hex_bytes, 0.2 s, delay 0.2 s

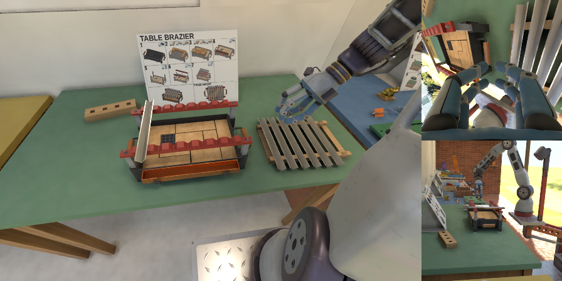R 230 348 408, -62 79 -7, 78 62 7, 10, tips 18 -13 146, 18 13 146, -18 13 146, -18 -14 146. Base. Camera 503, 0 76 65, 100 0 0

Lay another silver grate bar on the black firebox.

7F39FE7387CC803823EA8800800800800800800800800800800800800800800800
